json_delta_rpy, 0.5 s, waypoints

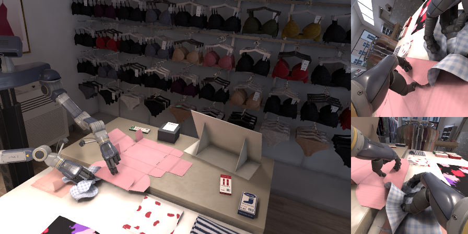R 652 -75 8, 25 53 -81, 97 -13 21, 57, tips 15 10 124, 24 82 125, 6 83 125, -10 40 66, -21 39 60. L 734 23 22, 34 10 -93, -77 60 -22, 42, tips 14 -23 123, 23 -79 125, 6 -80 125, -10 -40 65, -21 -39 58. Base. Camera 1460 -783 820, -40 82 -41, 88 46 7

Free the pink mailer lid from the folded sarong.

{"right": {"position": {"x": -1.0, "y": 5.5, "z": -0.8}, "grip": 0.40, "thumb": {"thumb_x": 0.7, "thumb_y": 14.4, "thumb_z": -0.9}, "index": {"index_x": -0.9, "index_y": -8.3, "index_z": -0.5}, "middle": {"middle_x": 0.0, "middle_y": -7.8, "middle_z": -0.5}, "ring": {"ring_x": 0.0, "ring_y": 0.0, "ring_z": -4.5}, "little": {"little_x": 1.0, "little_y": 0.0, "little_z": -4.1}}, "left": {"position": {"x": -0.8, "y": 1.8, "z": -7.4}, "rotation": {"roll": 0.3, "pitch": 0.6, "yaw": 0.2}, "grip": 0.52, "thumb": {"thumb_x": 1.2, "thumb_y": 8.8, "thumb_z": 1.2}, "index": {"index_x": 0.1, "index_y": 0.1, "index_z": 0.4}, "middle": {"middle_x": 0.0, "middle_y": -0.1, "middle_z": 0.0}, "ring": {"ring_x": 0.0, "ring_y": 0.0, "ring_z": 0.2}, "little": {"little_x": 0.3, "little_y": 0.0, "little_z": 0.0}}}
